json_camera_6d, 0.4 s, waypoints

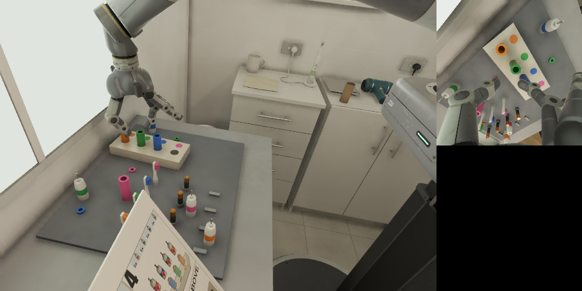R -235 -56 717, -6 79 61, 79 -33 51, 35, tips 0 -30 176, 30 124 158, 0 28 178, -30 122 160. Base. Camera 523, 10 -81 -58
{"arm": {"position": [-0.235, -0.056, 0.717], "rotation": [-0.604, -0.515, 0.608, 0.795, -0.333, 0.507], "gripper": 0.035, "thumb": [0.000, -0.030, 0.176], "index": [0.030, 0.124, 0.158], "middle": [0.000, 0.028, 0.178], "ring": [-0.030, 0.122, 0.160]}, "base": [0.000, 0.000, 0.000]}

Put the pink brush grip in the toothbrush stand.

{"arm": {"position": [-0.228, 0.042, 0.587], "rotation": [-0.633, -0.498, 0.593, 0.773, -0.353, 0.528], "gripper": 0.036, "thumb": [0.000, -0.031, 0.176], "index": [0.030, 0.125, 0.157], "middle": [0.000, 0.029, 0.178], "ring": [-0.030, 0.125, 0.156]}, "base": [0.000, 0.000, 0.000]}
